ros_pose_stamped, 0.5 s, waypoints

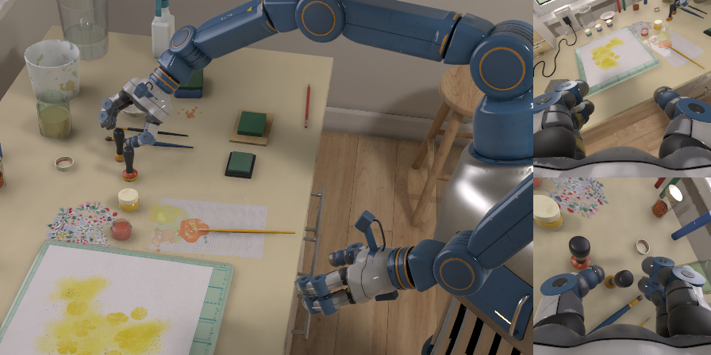R 500 -704 77, 76 -2 -65, 27 -90 35, 42, tips 0 -32 115, 15 32 117, -15 32 117. L 517 -56 214, 43 -75 -50, -90 -41 -14, 76, tips 0 50 116, 15 -48 117, -15 -49 117. Camera 1175 610 1142, -49 -61 -63, -80 60 5
right_pose: {position: {x: 0.5005, y: -0.7042, z: 0.0768}, orientation: {x: 0.884, y: 0.203, z: 0.408, w: 0.105}}
right_gripper: {position: 0.0418}
right_thumb: {thumb_x: 0.0000, thumb_y: -0.0325, thumb_z: 0.1150}
right_index: {index_x: 0.0152, index_y: 0.0319, index_z: 0.1170}
right_middle: {middle_x: -0.0152, middle_y: 0.0319, middle_z: 0.1169}
left_pose: {position: {x: 0.5172, y: -0.0555, z: 0.2136}, orientation: {x: 0.709, y: -0.498, z: 0.451, w: 0.215}}
left_gripper: {position: 0.0756}
left_thumb: {thumb_x: 0.0000, thumb_y: 0.0499, thumb_z: 0.1159}
left_index: {index_x: 0.0150, index_y: -0.0482, index_z: 0.1172}
left_middle: {middle_x: -0.0154, middle_y: -0.0485, middle_z: 0.1174}

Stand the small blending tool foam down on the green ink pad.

right_pose: {position: {x: 0.5018, y: -0.7040, z: 0.0743}, orientation: {x: 0.884, y: 0.203, z: 0.408, w: 0.105}}
right_gripper: {position: 0.0433}
right_thumb: {thumb_x: 0.0000, thumb_y: -0.0337, thumb_z: 0.1151}
right_index: {index_x: 0.0152, index_y: 0.0322, index_z: 0.1178}
right_middle: {middle_x: -0.0152, middle_y: 0.0323, middle_z: 0.1180}
left_pose: {position: {x: 0.5171, y: -0.0554, z: 0.2136}, orientation: {x: 0.706, y: -0.496, z: 0.455, w: 0.219}}
left_gripper: {position: 0.0768}
left_thumb: {thumb_x: 0.0000, thumb_y: 0.0509, thumb_z: 0.1157}
left_index: {index_x: 0.0150, index_y: -0.0481, index_z: 0.1172}
left_middle: {middle_x: -0.0152, middle_y: -0.0485, middle_z: 0.1174}
